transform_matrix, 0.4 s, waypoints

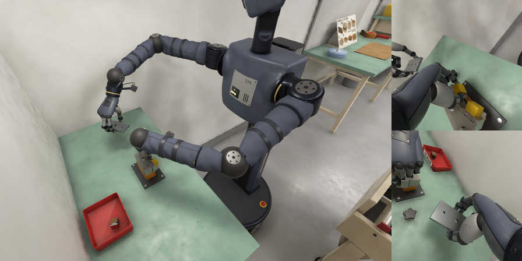R 591 -313 143, 0 0 -100, 84 54 0, 46, tips 15 16 124, 24 77 125, 6 77 125, -10 43 56, -22 42 51. L 530 -121 80, 6 -2 -100, 33 94 0, 10, tips 17 -31 125, 17 -66 125, 7 -45 62, -10 -43 56, -22 -42 51. Base. Camera 688 466 737, -43 -60 -68, -81 59 -1
right matrix: -0.536 0.844 0.001 0.591 0.844 0.536 -0.002 -0.313 -0.002 0.000 -1.000 0.143; gripper: 0.046; thumb: 0.015 0.016 0.124; index: 0.024 0.077 0.125; middle: 0.006 0.077 0.125; ring: -0.010 0.043 0.056; little: -0.022 0.042 0.051
left matrix: -0.943 0.329 0.055 0.530 0.329 0.944 -0.019 -0.121 -0.058 0.000 -0.998 0.080; gripper: 0.010; thumb: 0.017 -0.031 0.125; index: 0.017 -0.066 0.125; middle: 0.007 -0.045 0.062; ring: -0.010 -0.043 0.056; little: -0.022 -0.042 0.051
base: 0.000 0.000 0.000

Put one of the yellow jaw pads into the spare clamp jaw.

right matrix: -0.536 0.844 0.001 0.592 0.844 0.536 -0.002 -0.313 -0.002 -0.001 -1.000 0.143; gripper: 0.032; thumb: 0.016 0.040 0.119; index: 0.023 0.065 0.123; middle: 0.006 0.066 0.122; ring: -0.010 0.042 0.056; little: -0.021 0.041 0.052
left matrix: -0.943 0.329 0.055 0.530 0.328 0.945 -0.017 -0.121 -0.057 0.002 -0.998 0.078; gripper: 0.024; thumb: 0.017 -0.020 0.124; index: 0.017 -0.075 0.125; middle: 0.007 -0.044 0.067; ring: -0.010 -0.041 0.059; little: -0.022 -0.041 0.054
